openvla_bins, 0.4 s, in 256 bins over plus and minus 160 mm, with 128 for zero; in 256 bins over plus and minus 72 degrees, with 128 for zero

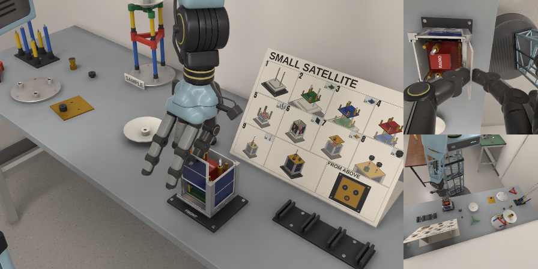R -16 43 956, -6 85 52, -66 36 -66, 0, tips 0 -12 175, 30 98 175, 0 8 177, -30 107 171. Base. Camera 774, 0 -81 -59

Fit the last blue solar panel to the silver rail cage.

128 157 149 128 128 128 0 128 128 128 128 128 128 128 128 128 128 128 128 128 128 128
